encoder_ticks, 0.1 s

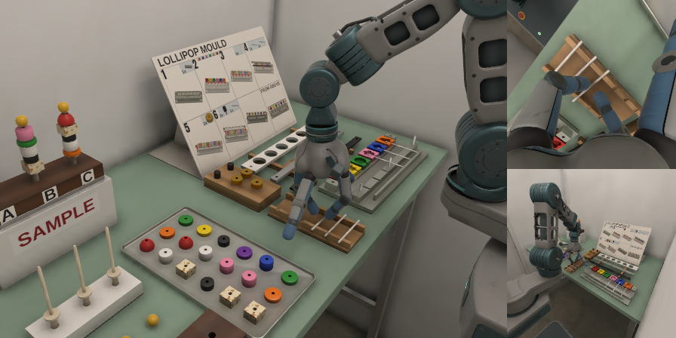R joints 7 -28 10 128 -4 49 22, 467 85 900, -14 -1 -99, 99 2 -14, 15, tips 0 -17 157, 124 0 138, 0 17 158, -124 0 138. Torso joints 585. Base. Camera 143 758 1434, 51 -68 -52, -79 -62 4
2131,1733,2163,3506,2006,2611,2294,15,0,-17,157,124,0,138,0,17,158,-124,0,138,585,0,0,2048

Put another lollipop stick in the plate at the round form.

2130,1734,2182,3513,2007,2583,2294,15,0,-17,157,124,0,138,0,17,158,-124,0,138,585,0,0,2048
